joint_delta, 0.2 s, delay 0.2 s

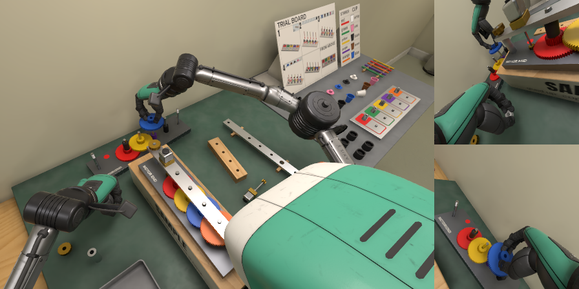R joints 128 22 -92 67 88 -64 23, 721 -26 112, 4 2 -100, 90 43 4, 17, tips 15 33 125, 24 64 126, 6 65 125, -10 42 59, -21 41 53. L joints 103 67 -64 117 87 -71 13, 548 178 56, 1 -1 -100, -79 61 -2, 8, tips 15 -32 125, 24 -51 126, 6 -58 126, -10 -42 58, -21 -41 53. Torso joints 84. Base. Camera 201 189 621, 48 -46 -75, -62 -78 8

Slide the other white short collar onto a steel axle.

R500500500500500500500485t501507498i499495499m500499500r500500500l500500500 L513458515404545474398492t500491498i499502499m500506497r500500500l500500500 B500500500
